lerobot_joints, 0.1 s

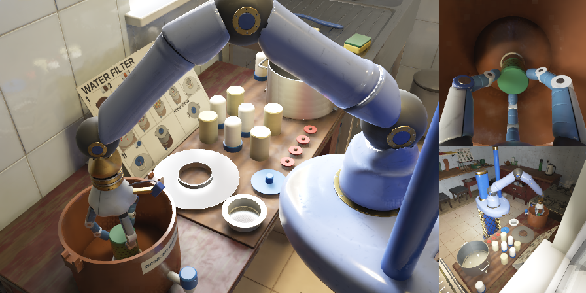R joints -41 48 10 88 -10 46 -56, 418 386 109, 0 -1 -100, -34 94 0, 49, tips 0 -33 147, 30 17 146, -27 16 146. Torso joints 585. Base. Camera -144 671 805, 54 -57 -62, -73 -68 -1
{"j1.pos": -40.6, "j2.pos": 48.1, "j3.pos": 9.7, "j4.pos": 87.5, "j5.pos": -10.2, "j6.pos": 45.6, "j7.pos": -55.8, "grip.pos": 35, "thumb_x.pos": 0.0, "thumb_y.pos": -32.6, "thumb_z.pos": 146.5, "index_x.pos": 29.9, "index_y.pos": 17.4, "index_z.pos": 146.1, "middle_x.pos": -26.6, "middle_y.pos": 16.0, "middle_z.pos": 146.1, "t1.pos": 584.6, "forward.pos": 0.0, "left.pos": 0.0, "turn_left.pos": 0.0}

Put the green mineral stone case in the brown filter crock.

{"j1.pos": -40.7, "j2.pos": 49.8, "j3.pos": 9.5, "j4.pos": 87.5, "j5.pos": -10.6, "j6.pos": 43.8, "j7.pos": -55.5, "grip.pos": 25, "thumb_x.pos": 0.0, "thumb_y.pos": -18.8, "thumb_z.pos": 142.1, "index_x.pos": 13.0, "index_y.pos": 7.1, "index_z.pos": 139.6, "middle_x.pos": -10.9, "middle_y.pos": 7.7, "middle_z.pos": 140.1, "t1.pos": 584.7, "forward.pos": 0.0, "left.pos": 0.1, "turn_left.pos": 0.0}
